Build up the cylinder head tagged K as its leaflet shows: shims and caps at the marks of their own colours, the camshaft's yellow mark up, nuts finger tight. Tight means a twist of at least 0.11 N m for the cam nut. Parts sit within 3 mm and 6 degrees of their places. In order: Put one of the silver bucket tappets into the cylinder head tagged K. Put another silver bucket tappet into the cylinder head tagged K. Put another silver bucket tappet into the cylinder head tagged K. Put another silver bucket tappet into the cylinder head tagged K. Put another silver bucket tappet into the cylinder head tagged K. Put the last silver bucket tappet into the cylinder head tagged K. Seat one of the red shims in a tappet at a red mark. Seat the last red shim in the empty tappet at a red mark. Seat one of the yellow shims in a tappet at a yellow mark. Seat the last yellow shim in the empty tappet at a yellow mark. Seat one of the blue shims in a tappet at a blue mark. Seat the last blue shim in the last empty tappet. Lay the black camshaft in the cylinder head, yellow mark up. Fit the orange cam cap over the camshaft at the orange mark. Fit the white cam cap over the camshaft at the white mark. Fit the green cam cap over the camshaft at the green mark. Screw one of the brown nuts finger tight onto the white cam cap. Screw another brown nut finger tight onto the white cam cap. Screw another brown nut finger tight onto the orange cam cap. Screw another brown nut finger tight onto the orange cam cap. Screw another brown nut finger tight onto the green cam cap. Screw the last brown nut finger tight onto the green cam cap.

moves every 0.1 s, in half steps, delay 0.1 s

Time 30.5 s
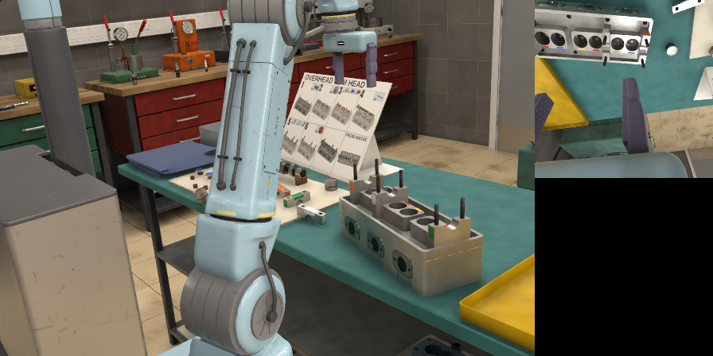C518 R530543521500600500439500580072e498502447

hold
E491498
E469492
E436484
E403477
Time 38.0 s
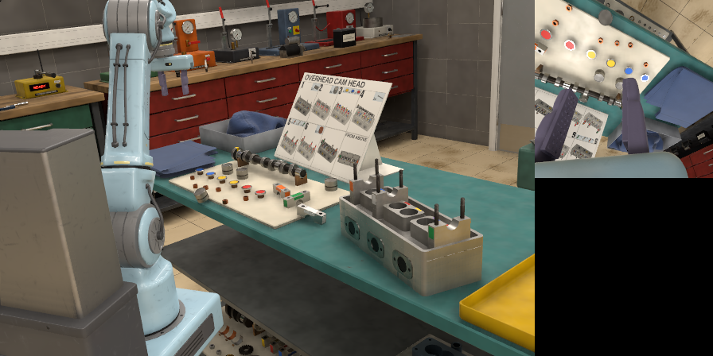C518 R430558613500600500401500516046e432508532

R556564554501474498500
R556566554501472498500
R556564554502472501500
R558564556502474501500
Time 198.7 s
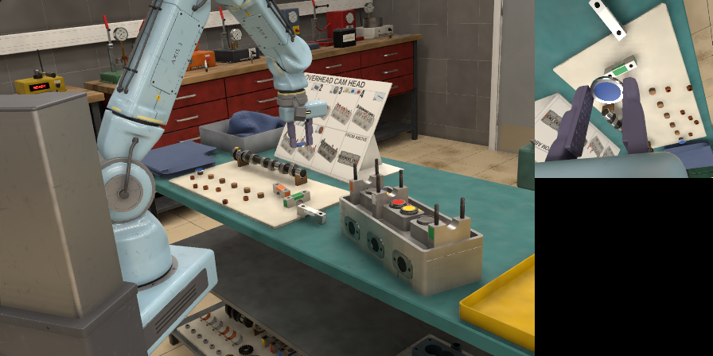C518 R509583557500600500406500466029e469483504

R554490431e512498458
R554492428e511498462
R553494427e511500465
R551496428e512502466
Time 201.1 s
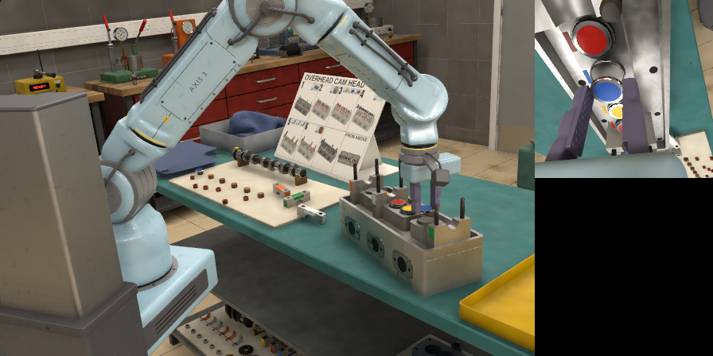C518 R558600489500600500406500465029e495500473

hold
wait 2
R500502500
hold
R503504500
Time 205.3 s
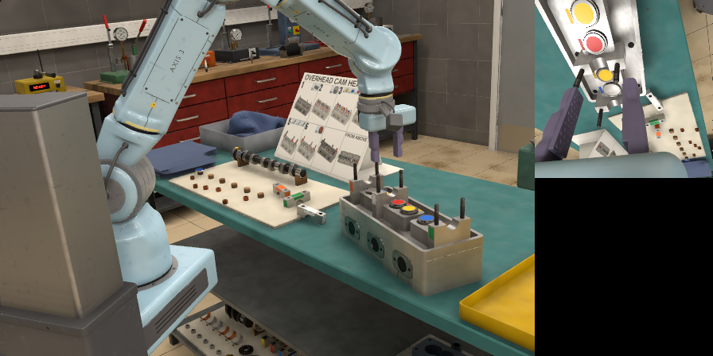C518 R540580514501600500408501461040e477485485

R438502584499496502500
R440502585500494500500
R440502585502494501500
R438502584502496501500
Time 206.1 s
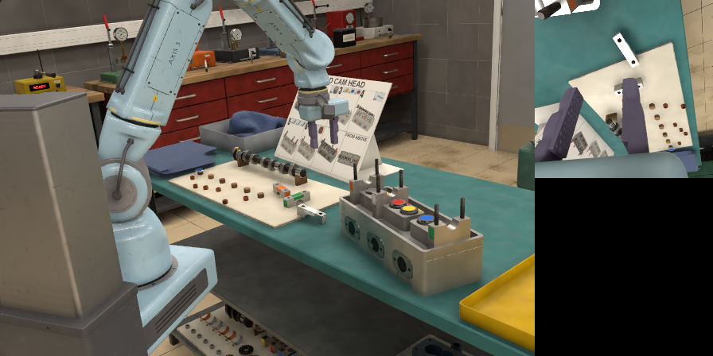C518 R514581551500600500411500455040e470483502

R438508584500488500500
R438510584500488500500
R437512583500488500500e501516545
R437514583502488501500
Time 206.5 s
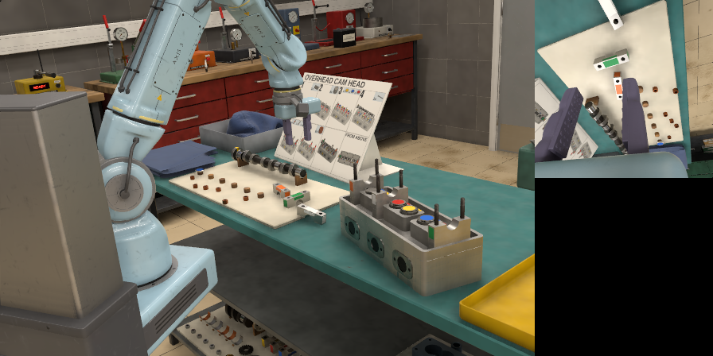C518 R500583569500600500414500448040e469485512

R437514583502488501500
R439516580500488500500
R439516580500488500500
R440516582500488500500
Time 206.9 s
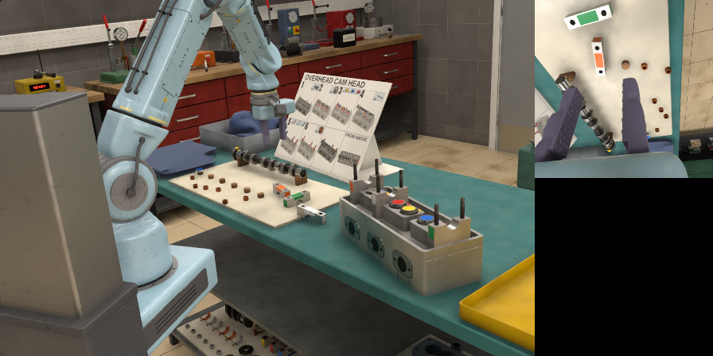C518 R487586587500600500420500440040e468490524

R437516583500488500500
R437516583500488500500
R434516583500488500500
R437516583503488500500
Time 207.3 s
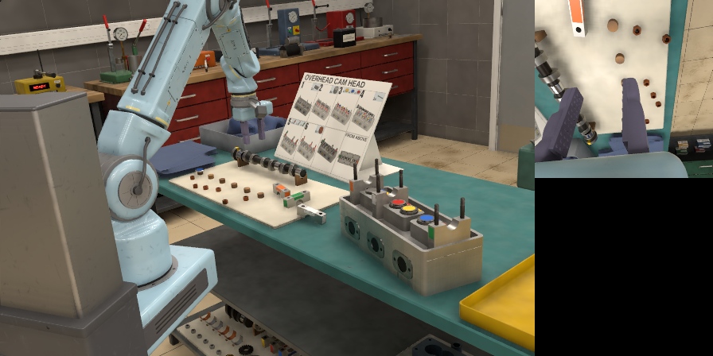C518 R475589603500600499425500434040e466495535

R438514581503488500500
R438514581500488500500
R437516583500488500500
R438516584500488500500
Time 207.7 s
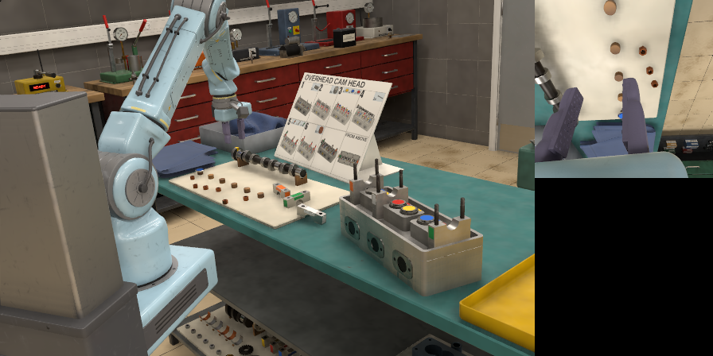C518 R459593623500600500432500427040e459506552

R440514582500488500500
R438516581500488500500
R438518581503488500500
R438524581503488500500
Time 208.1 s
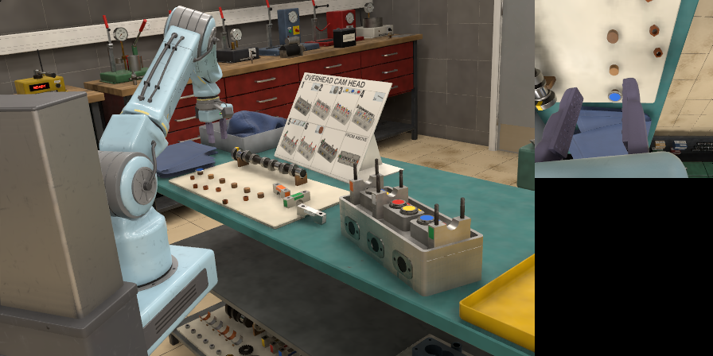C518 R446596641500600499439500421040e449520566

R442532577500488500500
R448550569500490500500
R457564558500494500500
R471566541
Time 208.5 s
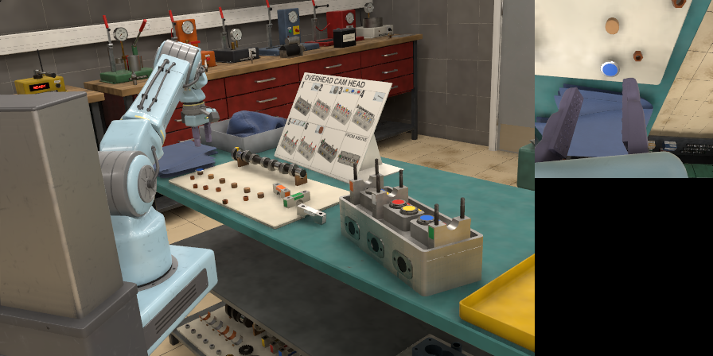C518 R434605657500600500445500416040e438541578

R484562528
R494548516
R498534509
R497516503
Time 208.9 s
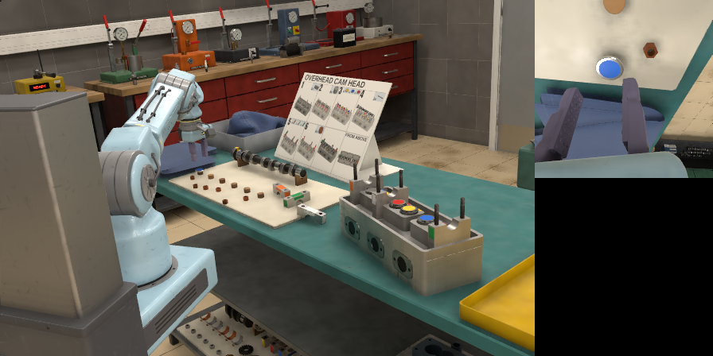C518 R431617662500600499446500416040e434554582

R499506502
R500500500
hold
hold
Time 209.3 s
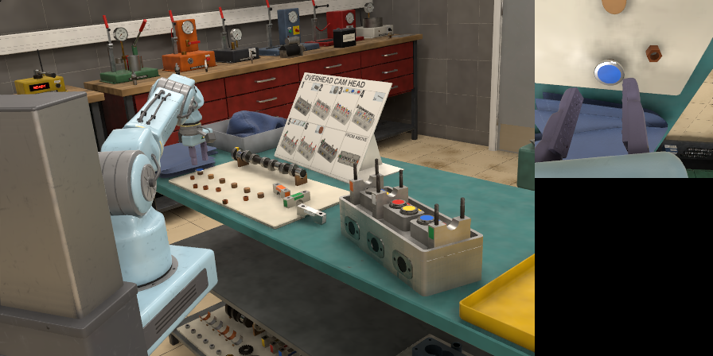C518 R430618662500600500446500416040e434554582

R500504500
R500508500
R498514499500498500500
R497518500
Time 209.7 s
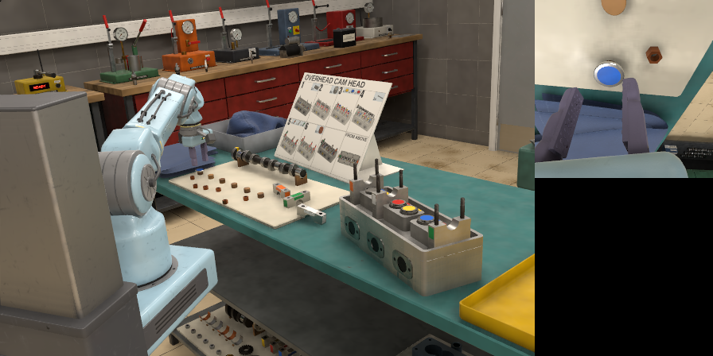C518 R430620662500600500446500416040e434554582

R497520500
R499520502
R502516501
R502510501
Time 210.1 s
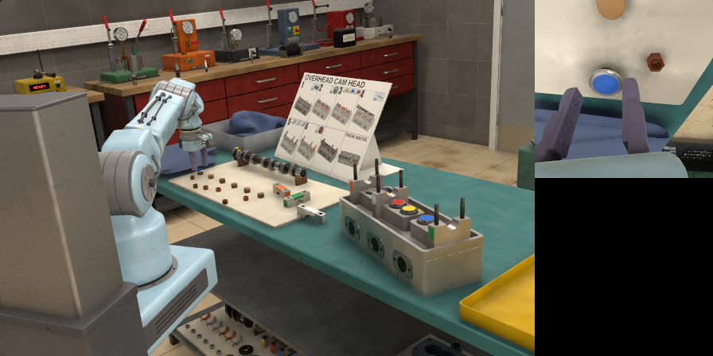C518 R430624662500600500446500416040e433557582

R500504500
hold
R500500500500500500460
hold
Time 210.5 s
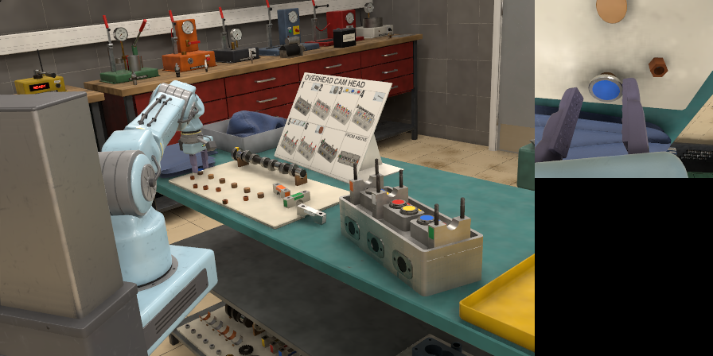C518 R430625662500600500446500416040e433558583

hold
hold
hold
hold
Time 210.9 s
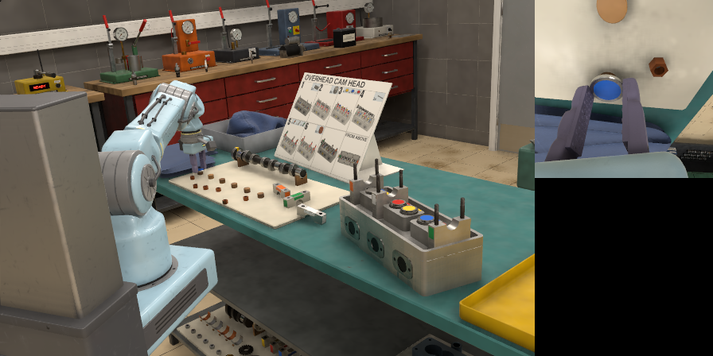C518 R430625662500600500446500416029e433558583

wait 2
R500492500
R501482498
R501470496
R502462494
